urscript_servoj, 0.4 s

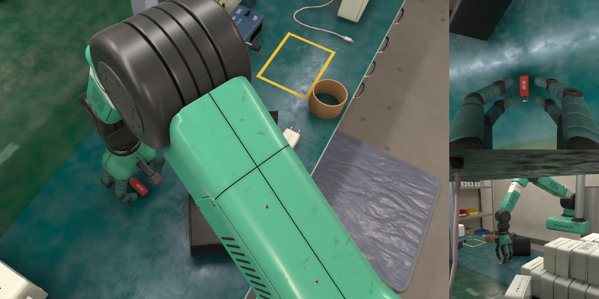R joints -69 57 92 0 31 -98, 247 498 30, 0 0 -100, -97 23 0, 34, tips 19 -25 146, 18 25 146, -18 25 147, -18 -25 146. Torso joints 803. Camera 10 186 765, 46 23 -86, 51 -86 4
servoj([-1.2113, 0.9986, 1.6109, 0.0035, 0.5343, -1.7052])
rq_move(186)
set_thumb([0.019, -0.025, 0.146])
set_index([0.018, 0.025, 0.146])
set_middle([-0.018, 0.025, 0.147])
set_ring([-0.018, -0.025, 0.146])
set_torso([0.803])

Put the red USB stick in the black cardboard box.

servoj([-1.2144, 1.0171, 1.6147, -0.0058, 0.5042, -1.6941])
rq_move(205)
set_thumb([0.019, -0.019, 0.146])
set_index([0.018, 0.018, 0.145])
set_middle([-0.018, 0.018, 0.145])
set_ring([-0.018, -0.018, 0.145])
